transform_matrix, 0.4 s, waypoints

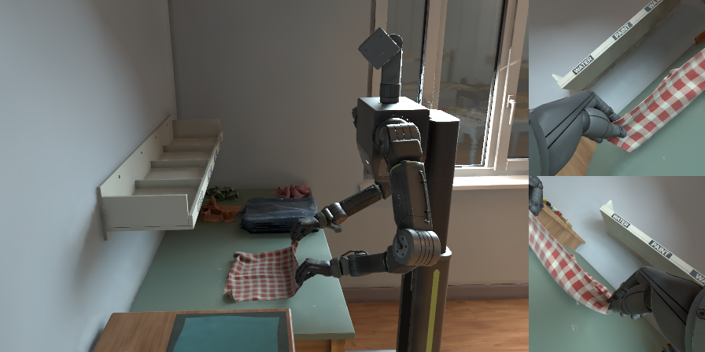R 347 -138 70, 60 23 -77, 72 28 64, 0, tips 12 37 105, 17 43 106, 4 38 105, -10 38 102, -23 40 92. L 349 147 68, 63 -11 -77, -75 13 -64, 0, tips 11 -33 106, 15 -45 106, 2 -43 107, -11 -38 102, -23 -40 91. Base. Camera 453 1501 867, 0 -95 -31, -100 0 -2
right matrix: -0.366 0.715 0.596 0.347 0.931 0.283 0.232 -0.138 -0.002 0.639 -0.769 0.070; gripper: 0.000; thumb: 0.012 0.037 0.105; index: 0.017 0.043 0.106; middle: 0.004 0.038 0.105; ring: -0.010 0.038 0.102; little: -0.023 0.040 0.092
left matrix: -0.174 -0.754 0.633 0.349 -0.985 0.133 -0.112 0.147 0.000 -0.643 -0.766 0.068; gripper: 0.000; thumb: 0.011 -0.033 0.106; index: 0.015 -0.045 0.106; middle: 0.002 -0.043 0.107; ring: -0.011 -0.038 0.102; little: -0.023 -0.040 0.091
base: 0.000 0.000 0.000

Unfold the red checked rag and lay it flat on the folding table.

right matrix: -0.366 0.760 0.537 0.287 0.930 0.297 0.214 -0.137 0.003 0.579 -0.816 0.036; thumb: 0.014 0.053 0.099; index: 0.016 0.032 0.101; middle: 0.004 0.035 0.103; ring: -0.010 0.039 0.102
left matrix: -0.175 -0.805 0.567 0.288 -0.985 0.144 -0.099 0.147 -0.002 -0.576 -0.817 0.035; thumb: 0.014 -0.054 0.099; index: 0.017 -0.032 0.101; middle: 0.004 -0.036 0.104; ring: -0.011 -0.039 0.102; little: -0.023 -0.041 0.091
